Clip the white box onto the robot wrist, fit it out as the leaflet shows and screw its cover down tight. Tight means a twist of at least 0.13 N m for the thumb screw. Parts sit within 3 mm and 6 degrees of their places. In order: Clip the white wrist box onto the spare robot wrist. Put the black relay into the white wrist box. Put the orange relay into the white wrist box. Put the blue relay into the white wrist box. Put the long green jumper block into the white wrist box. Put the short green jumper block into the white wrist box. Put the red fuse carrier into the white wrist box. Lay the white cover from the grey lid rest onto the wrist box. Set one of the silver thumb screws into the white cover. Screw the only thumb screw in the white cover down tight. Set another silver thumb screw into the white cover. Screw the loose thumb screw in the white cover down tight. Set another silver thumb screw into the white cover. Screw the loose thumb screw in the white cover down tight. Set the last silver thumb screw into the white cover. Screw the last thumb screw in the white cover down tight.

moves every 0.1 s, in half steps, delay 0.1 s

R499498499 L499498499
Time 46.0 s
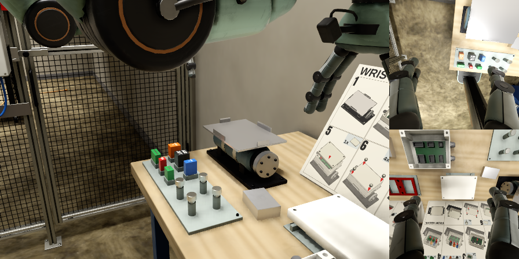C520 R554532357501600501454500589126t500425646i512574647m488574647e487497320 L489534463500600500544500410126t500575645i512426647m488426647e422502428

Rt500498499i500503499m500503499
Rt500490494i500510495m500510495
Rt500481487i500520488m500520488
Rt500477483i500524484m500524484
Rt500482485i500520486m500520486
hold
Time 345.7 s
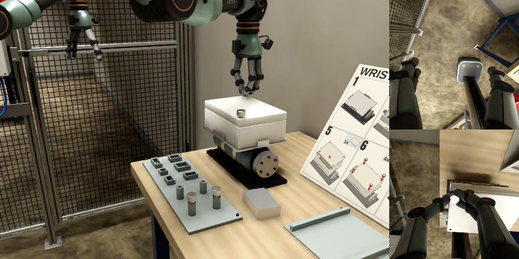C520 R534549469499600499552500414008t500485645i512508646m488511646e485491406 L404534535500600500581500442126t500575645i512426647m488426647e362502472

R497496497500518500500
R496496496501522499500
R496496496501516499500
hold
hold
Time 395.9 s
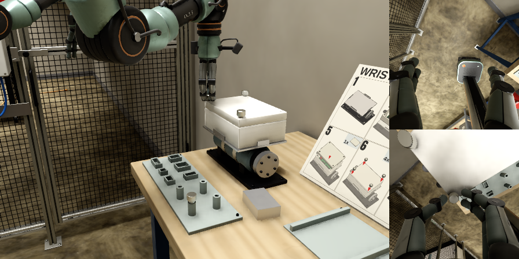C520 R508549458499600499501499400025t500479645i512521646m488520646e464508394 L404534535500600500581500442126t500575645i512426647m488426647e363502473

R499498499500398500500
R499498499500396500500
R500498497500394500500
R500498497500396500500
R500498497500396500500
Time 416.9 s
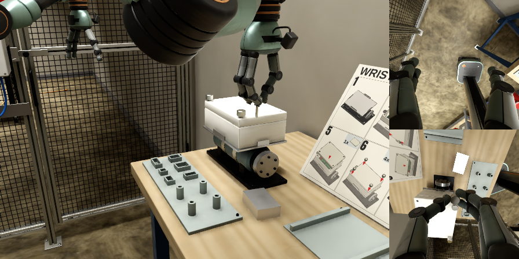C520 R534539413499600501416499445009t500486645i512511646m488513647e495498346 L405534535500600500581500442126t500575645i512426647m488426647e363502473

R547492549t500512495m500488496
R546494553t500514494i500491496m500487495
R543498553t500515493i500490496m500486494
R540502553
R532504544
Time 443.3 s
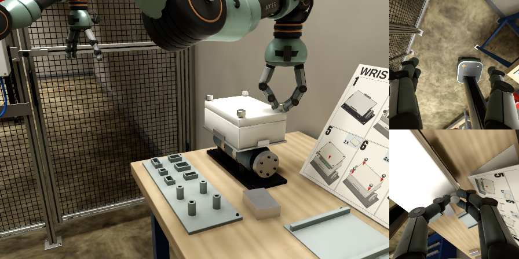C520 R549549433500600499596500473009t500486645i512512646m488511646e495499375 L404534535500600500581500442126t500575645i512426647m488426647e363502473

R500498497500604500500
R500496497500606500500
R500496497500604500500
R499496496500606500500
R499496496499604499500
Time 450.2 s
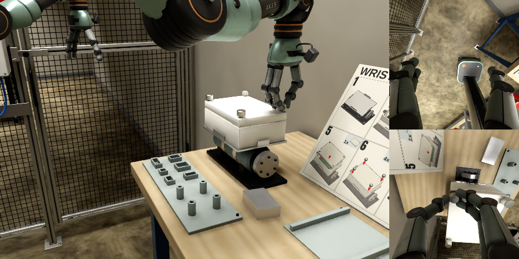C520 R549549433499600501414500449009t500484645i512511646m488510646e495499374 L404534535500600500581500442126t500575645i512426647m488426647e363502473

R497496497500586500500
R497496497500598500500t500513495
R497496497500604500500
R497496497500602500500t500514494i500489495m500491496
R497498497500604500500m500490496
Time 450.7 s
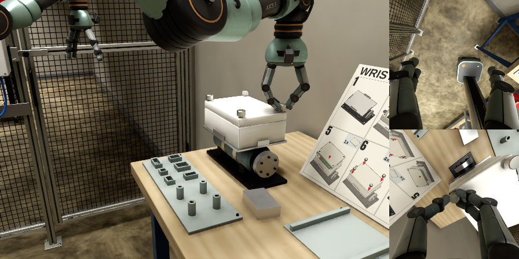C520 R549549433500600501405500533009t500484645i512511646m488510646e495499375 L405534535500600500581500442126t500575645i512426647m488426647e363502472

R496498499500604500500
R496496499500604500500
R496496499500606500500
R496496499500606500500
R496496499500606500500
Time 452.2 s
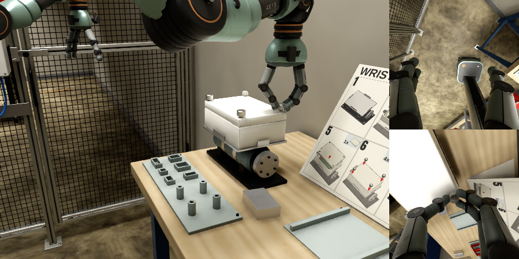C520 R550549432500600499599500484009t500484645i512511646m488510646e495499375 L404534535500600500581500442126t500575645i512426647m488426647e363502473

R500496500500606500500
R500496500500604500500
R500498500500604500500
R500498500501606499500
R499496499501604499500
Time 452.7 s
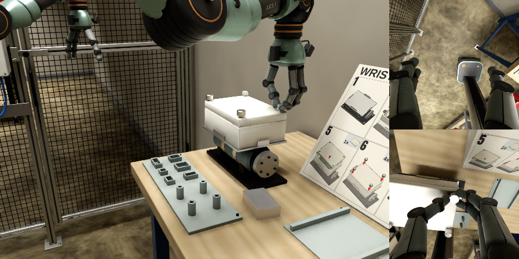C520 R549549432499600499540500408009t500484645i512511646m488510646e495499375 L404534535500600500581500442126t500575645i512426647m488426647e363502473

R499498499500604500500
R499498499500592500500
R499496499500574500500
R500496497500544500500
hold
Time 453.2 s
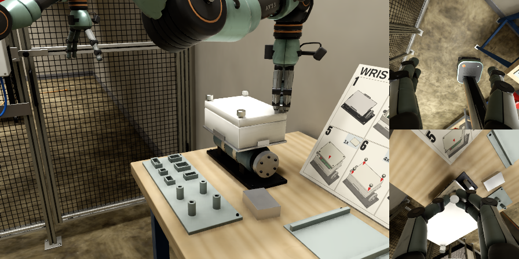C520 R549549432499600500464500407009t500484645i512511646m488510646e495499374 L404534535500600500581500442126t500575645i512426647m488426647e363502473

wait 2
Rt500507497i500494498m500495498
Rt500501500i500499500m500499500
Rt500498500i500502500m500502500
Rt500497500i500503500m500503500
Rt500497500i500504500m500504500
Rt500495500i500507500m500508500
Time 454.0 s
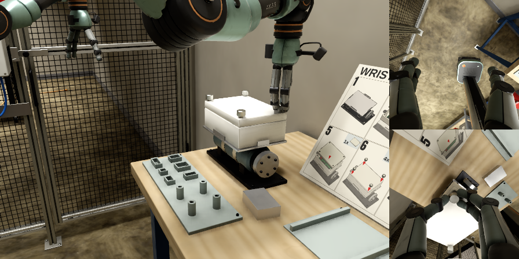C520 R549549432499600500458500409016t500481645i512514646m488513646e495499374 L404534535500600500581500442126t500575645i512426647m488426647e363502473

Rt500497500m500508500
Rt500499500
R496498499m500503500
hold
R496498499500484500500
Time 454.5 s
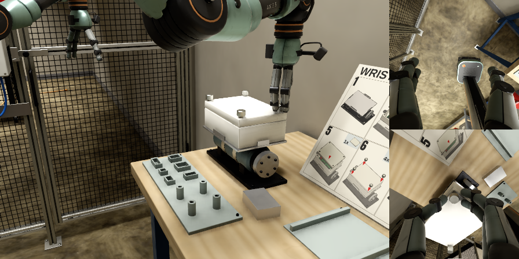C520 R549549432499600500458500409025t500479645i512520646m488521646e495499374 L404534535500600500581500442126t500575645i512426647m488426647e363502473

R497498500500454500500
R497498500500426500500
R499498499500410500500
R497496497500398500500
R497496497500394500500
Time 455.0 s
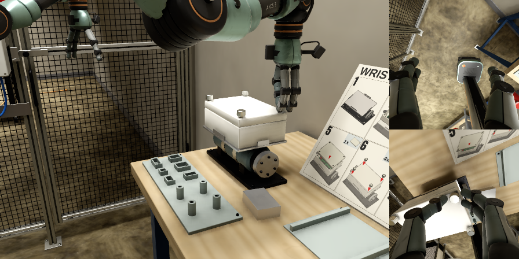C520 R549549432499600499527500404025t500479645i512520646m488521646e495499375 L404534535500600500581500442126t500575645i512426647m488426647e363502473

R499498499500396500500
R499498499501398499500
R499498499501394499500
R497498497500396500500
R497496497500396500500
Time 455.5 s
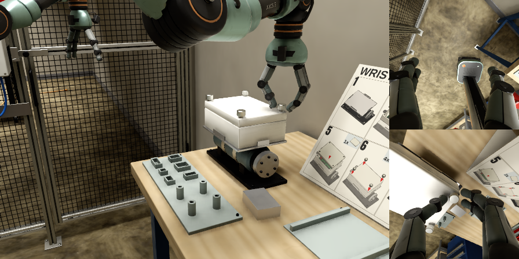C520 R550549432500600499595500469025t500479645i512520646m488521646e495499374 L404534535500600500581500442126t500575645i512426647m488426647e363502472

R496496499500396500500
R497498500500396500500
R497500500500398500500
R499498499500396500500
R499498499500394500500
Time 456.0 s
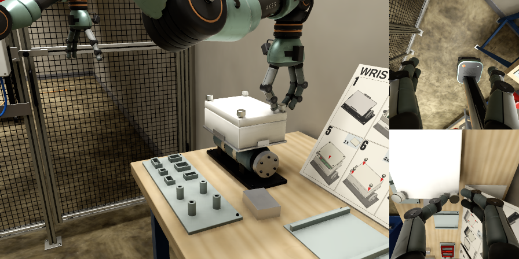C520 R549549433501600499578500563025t500479645i512520646m488521646e495499375 L404534535500600500581500442126t500575645i512426647m488426647e363502472

R499496499501394499500
R499496499501396499500
R497498497500396500500
R497498497500394500500
R499498499500394500500
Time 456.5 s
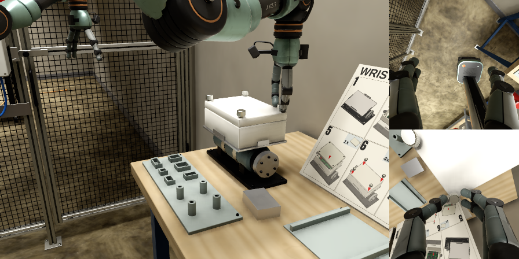C520 R549548433501600501489499599025t500479645i512520646m488521646e495499374 L404534535500600500581500442126t500575645i512426647m488426647e363502472

R499496499499396499500
R499496499499396499500
R496498499500394500500
R496498499500394500500
R499498499500396500500
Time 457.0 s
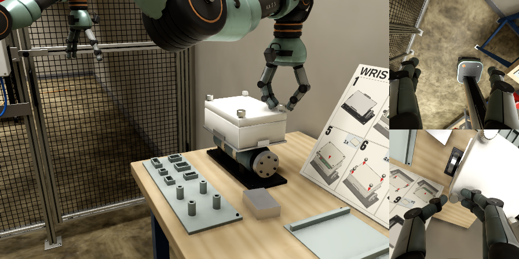C520 R549548433500600501411500545025t500479645i512520646m488521646e495499374 L404534535500600500581500442126t500575645i512426647m488426647e363502473

R499498499500396500500
R499496499500394500500
R499496499500402500500
R499498499500414500500
R499498499500442500500
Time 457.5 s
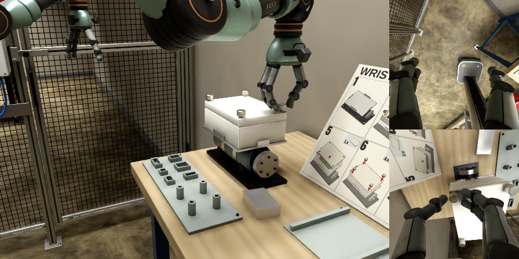C520 R549548432499600500410499456025t500479645i512520646m488521646e495499375 L404534535500600500581500442126t500575645i512426647m488426647e363502473

R499498499501472499500
hold
R497498497500500500500
hold
Rt500504500i500495500m500496500
hold
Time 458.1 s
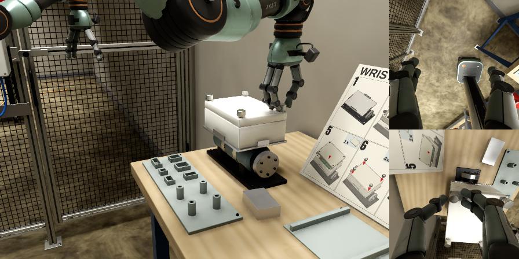C520 R549548432499600501416500445024t500479645i512520646m488521646e495499374 L404534535500600500581500442126t500575645i512426647m488426647e363502472

Rt500504500m500496500
Rt500502500i500495500m500496500
Rt500499500i500495500m500496500
Ri500495500m500496500
Ri500495500m500496500
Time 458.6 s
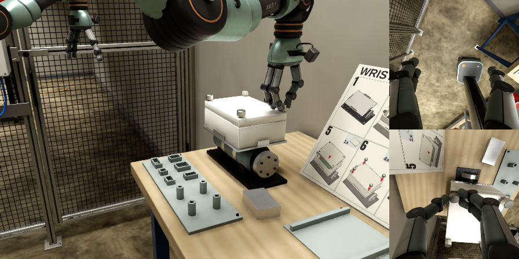C520 R549548432499600501416500445015t500482645i512513647m488515646e495499374 L404534535500600500581500442126t500575645i512426647m488426647e363502472

Ri500495500m500496500
R499498499500512500500i500500499m500496500
R499498499500534500500i500501499m500495500
R497498500500556500500t500507498i500494498m500496498
R497498500500570500500t500513495i500488496m500491496
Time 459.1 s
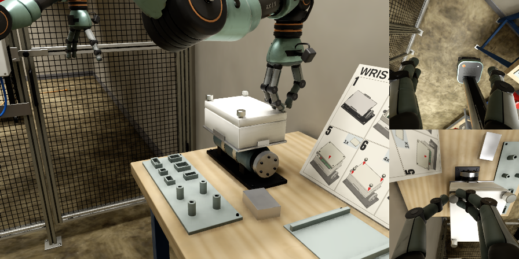C520 R549548432499600501406499467012t500481645i512511646m488511647e495499375 L404534535500600500581500442126t500575645i512426647m488426647e363502473

R499498499500574500500t500514495m500491495
R499496499501576499500i500489496m500491496
R499496499501578499500m500491496
R499498499500578500500
R499498499500576500500
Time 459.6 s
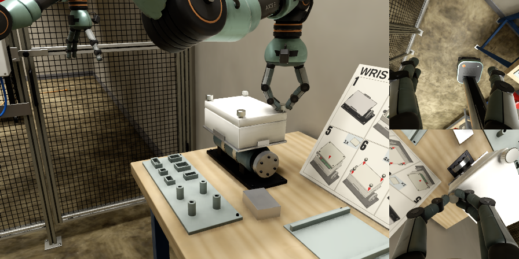C520 R549549433500600501408500538009t500483645i512509646m488510646e495499374 L404534535500600500581500442126t500575645i512426647m488426647e363502473

R497498497500578500500
R497498497500578500500
R500498497500578500500
R500498497500578500500
R499498496500576500500t500514495i500488495m500489496
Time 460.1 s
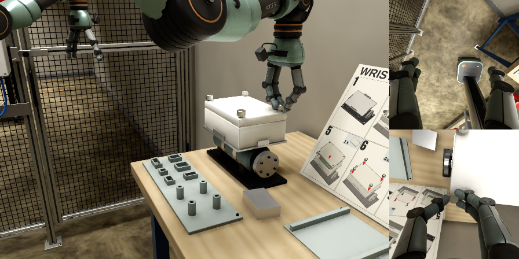C520 R549549433501600501457500590009t500483645i512509646m488510646e495499375 L404534535500600500581500442126t500575645i512426647m488426647e363502472

R499498496500578500500t500515493i500486494m500488495
R499498496500578500500t500517492i500485493m500486494
R497498497500578500500
R497496497500576500500
R497496497500576500500t500516493
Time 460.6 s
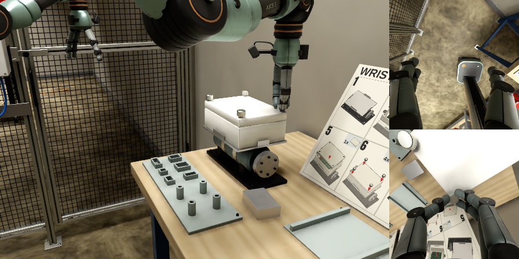C520 R549549433501600500529499596009t500484645i512509646m488511646e495499374 L404534535500600500581500442126t500575645i512426647m488426647e363502472

R497496497500578500500
R497496497500578500500
R499496496500578500500
R499496496500578500500
R497496497499578499500
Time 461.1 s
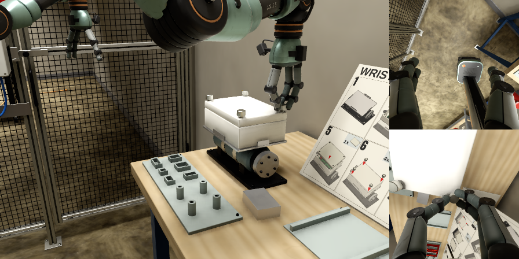C520 R550549433501600500586500551009t500484645i512509646m488510646e495499374 L404534535500600500581500442126t500575645i512426647m488426647e362502472

R497496497499578499500
R497496497500578500500
R497496497501578501500
R497496497500578500500
R497496497500578500500
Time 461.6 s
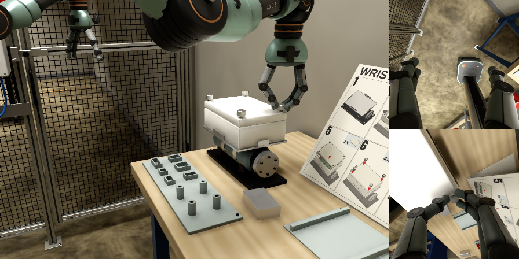C520 R550549433500600499598499481008t500484645i512508646m488510646e495499374 L404534535500600500581500442126t500575645i512426647m488426647e362502472

R497496497500580500500
R497496497500566500500
R497496497500544500500
R496496499500532500500
R497498497500488500500
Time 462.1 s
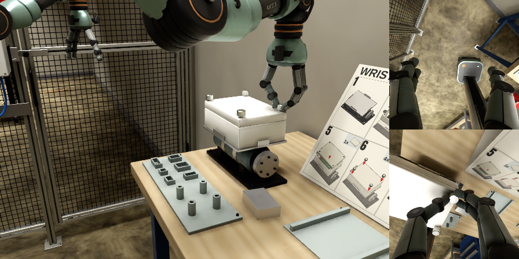C520 R550549432500600499574499433008t500484645i512508646m488510646e495499374 L404534535500600500581500442126t500575645i512426647m488426647e362502472

hold
hold
hold
hold
R497496497500512500500t500519491i500483491m500486493
R497496497500524500500t500521490i500481490m500484493
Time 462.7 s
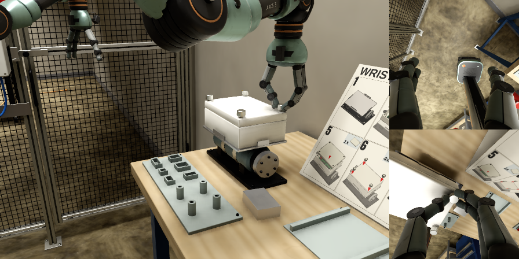C520 R550549432500600499581499441008t500484645i512508646m488510646e495499374 L404534535500600500581500442126t500575645i512426647m488426647e362502472

R496496499500528500500
R496496499500528500500
R496496499500526500500
R496496499501526499500
R496496499501522499500
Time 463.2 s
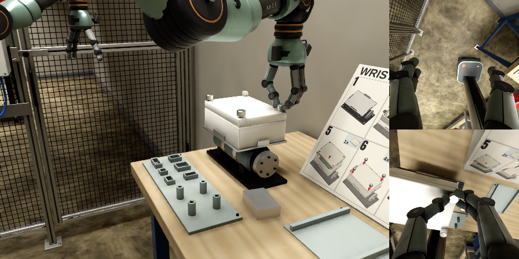C520 R550549432500600499562499421008t500484645i512507646m488510646e495499374 L405534535500600500581500442126t500575645i512426647m488426647e362502472

R497496500500514500500
R497496500500510500500
R497496500500510500500
R497496500500510500500
R497496500500510500500
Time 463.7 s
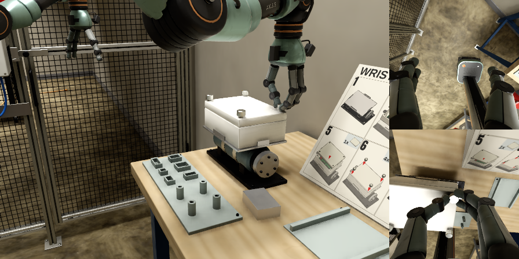C520 R550549432500600499553499415008t500484645i512507646m488510646e495499375 L404534535500600500581500442126t500575645i512426647m488426647e363502472

R497496500500510500500
R497496500501510499500
R497496500501510499500
R499496499500510500500
R497496500500510500500
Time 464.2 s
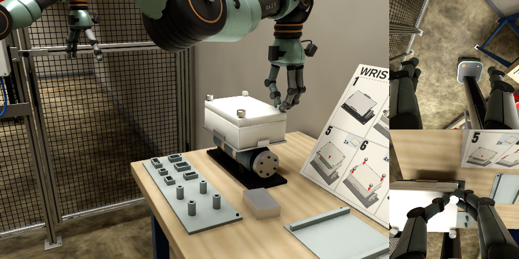C520 R550549432500600499546499411008t500484645i512507646m488510646e495499375 L404534535500600500581500442126t500575645i512426647m488426647e363502472

R497496500500512500500
R497496500501510501500
R497496500501510501500
R496496499501510499500
R496496499501510499500m500482492
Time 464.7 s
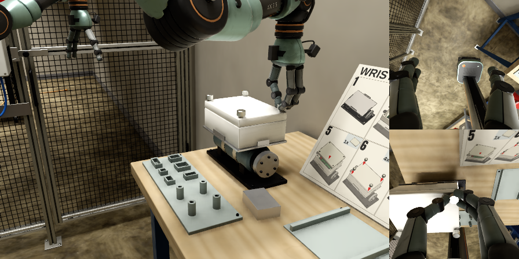C520 R550549432499600499538500408008t500484645i512506646m488511647e495499375 L405534535500600500581500442126t500575645i512426647m488426647e363502473

R496498499500510500500
R496498499500510500500
hold
hold
R494496500500512500500
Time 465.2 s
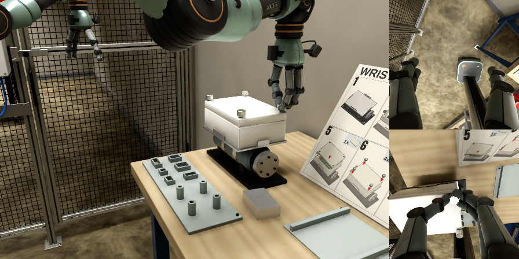C520 R550549432499600499532500405007t500484645i512505645m488511647e495499375 L405534535500600500581500442126t500575645i512426647m488426647e363502472

R493496498500522500500i500485492
R493498498500526500500
R492496497500526500500
R492496497500526500500m500480491
R490496498500528500500
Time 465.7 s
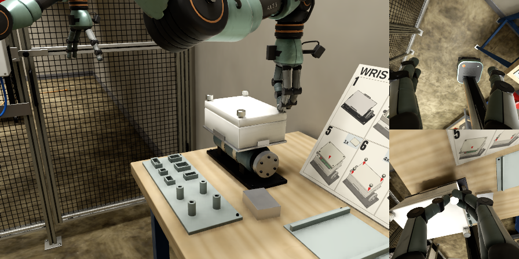C520 R550549432499600499511499401006t500484644i512503645m488512647e495499374 L405534535500600500581500442126t500575645i512426647m488426647e363502472

R489496497500528500500
R489496497500526500500
R490496498500520500500t500521490i500488493
R490496498500514500500
R490496498500510500500
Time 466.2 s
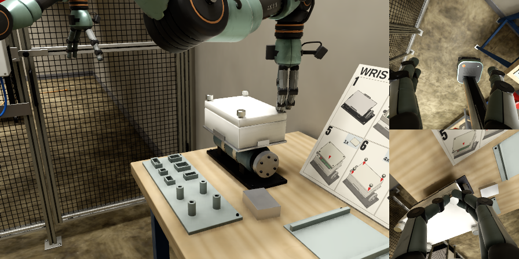C520 R550549432500600500491500400006t500484645i512503645m488512647e495499374 L405534535500600500581500442126t500575645i512426647m488426647e362502472

R490496498501510501500
R490496498501510501500
R489496497500510500500
Ri500490494m500479490
hold
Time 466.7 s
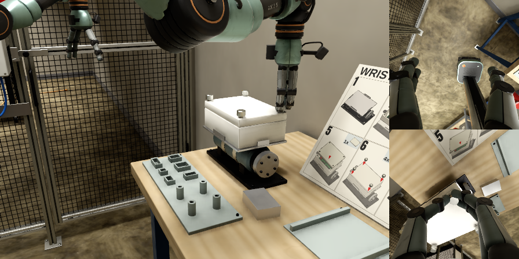C520 R550549432499600500483500401006t500484645i512502644m488512647e495499374 L405534535500600500581500442126t500575645i512426647m488426647e362502472

hold
R494496500500500500500
hold
R493494498t500522490i500490495m500477489
Ri500494498
R496496499
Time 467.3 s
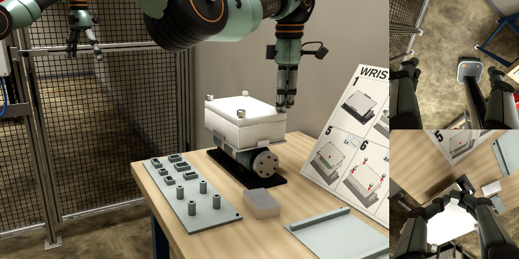C520 R550549432499600500484500401004t500485645i512499643m488513647e495499374 L405534535500600500581500442126t500575645i512426647m488426647e362502472

Ri500495498m500476488
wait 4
Rt500521489i500497498m500475487
hold
hold
Rt500513494i500498499m500484493
Rt500502499i500499500m500497499
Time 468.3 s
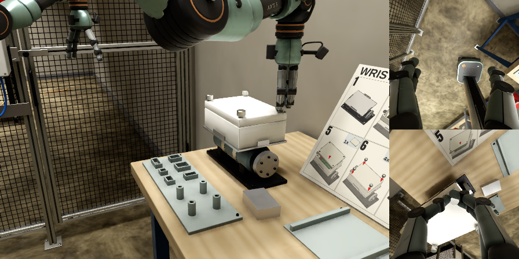C520 R550549432499600500484500401004t500485645i512499643m488513647e495499374 L405534535500600500581500442126t500575645i512426647m488426647e362502472

Rt500499500i500501500m500501500
Rt500498500i500503500m500502500
R496498499t500497500i500504500m500503500
Rt500494500i500511501m500506499
Rt500494500i500520503m500506499
Rt500497500i500524503
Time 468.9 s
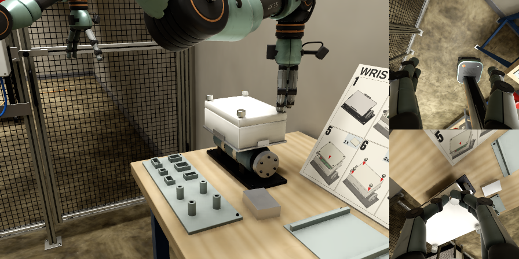C520 R550549432499600500483500401012t500481645i512502643m488517647e495498375 L405534535500600500581500442126t500575645i512426647m488426647e363502472

Rt500501500i500522503m500501500
Ri500507501
R499498499t500501501i500499501
R496498499i500495500
R492496497
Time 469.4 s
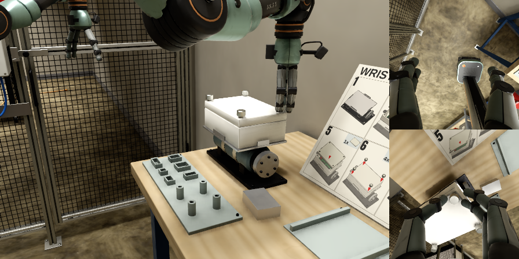C520 R550549432499600500483500401026t500479645i512523646m488521647e495499374 L404534535500600500581500442126t500575645i512426647m488426647e363502473

Ri500498500
R496498499500490500500
R499498499500462500500
R499498499500436500500
R499498499500414500500
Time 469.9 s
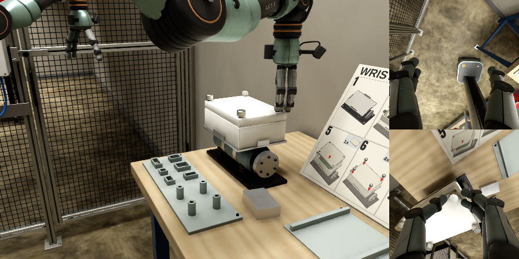C520 R549548432499600500503500400025t500478646i512521646m488521647e495499374 L404534535500600500581500442126t500575645i512426647m488426647e363502472

R497498497500404500500
R497498497500402500500
R499498499500406500500
R499498499500416500500
R499498499500438500500
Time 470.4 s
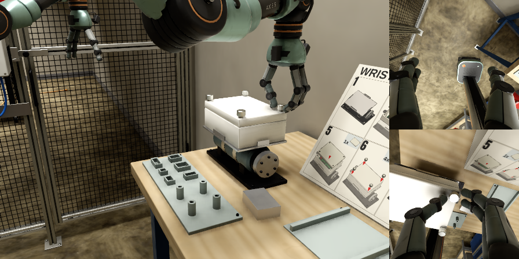C520 R549549432500600499579500439025t500478646i512521646m488521647e495499374 L404534535500600500581500442126t500575645i512426647m488426647e363502473

R499498499500466500500
hold
hold
R497496500t500503500i500498500m500498500
Rt500506500i500495500m500495500
hold
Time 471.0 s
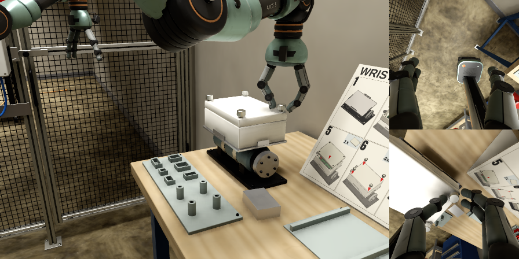C520 R549548432500600499590500457023t500480646i512520646m488520647e495499374 L404534535500600500581500442126t500575645i512426647m488426647e363502473

Rt500506500i500495500m500495500
Rt500501499i500495500m500495500
Rt500500499i500495500m500495500
Ri500495500m500495500
Rt500502500i500499500m500499500
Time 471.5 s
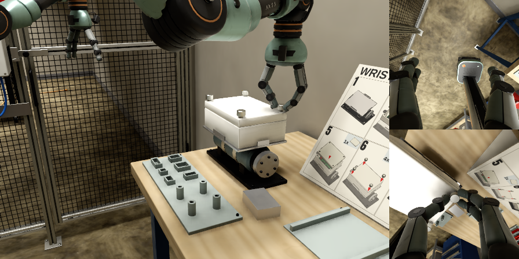C520 R549548433500600499590500457013t500483646i512514647m488513647e495499375 L404534535500600500581500442126t500575645i512426647m488426647e363502473

Rt500511497i500495498m500495498
R497498500500502500500t500519492i500489495m500489495
R499498499499508499500t500524488i500484492m500484492
R499498499501516499500t500522489
R499496499501522499500t500522489i500484493m500483492
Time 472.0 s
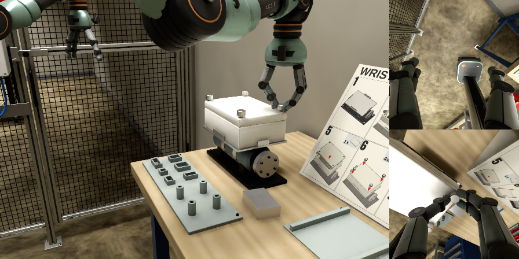C520 R549549433500600499587499452008t500486645i512511646m488512646e494499374 L404534535500600500581500442126t500575645i512426647m488426647e363502473

R500496497500524500500
R500496497500524500500i500485494
R499496499500522500500
R499496499500518500500
R499496496500512500500
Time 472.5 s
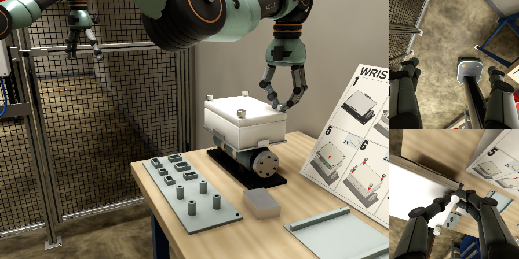C520 R549549433500600499576499435008t500486645i512511646m488511646e495499375 L404534535500600500581500442126t500575645i512426647m488426647e363502473

R499496496500508500500
R499496496500506500500
R499496496500508500500
R499496496500508500500
hold
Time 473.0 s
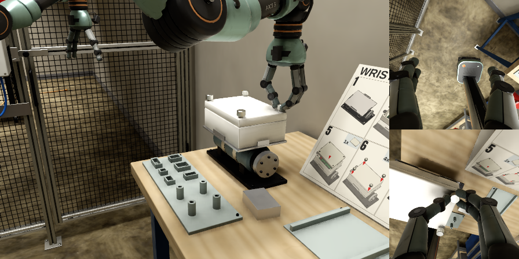C520 R549549433499600499572500431008t500486645i512511646m488511646e495499374 L404534535500600500581500442126t500575645i512426647m488426647e362502472

hold
Rt500517493i500489496m500488495
Rt500506498i500496499m500496499
Rt500499500i500501500m500501500
Rt500498500i500502500m500502500
Rt500498499i500503499m500503499
Rt500497499i500504499m500504499
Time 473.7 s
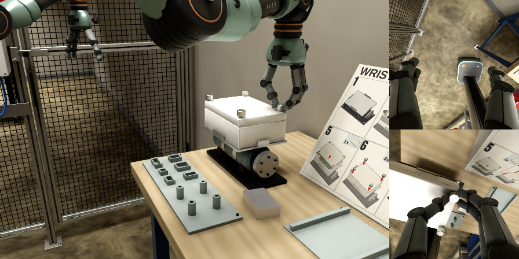C520 R549548432499600499572500430014t500482646i512513646m488513646e495499374 L404534535500600500581500442126t500575645i512426647m488426647e363502472

Rt500488499i500514500m500513500
Rt500477500i500522501m500521501
Rt500474500i500527501m500527501
Rt500479500i500523500m500524500
Rt500489500m500516500
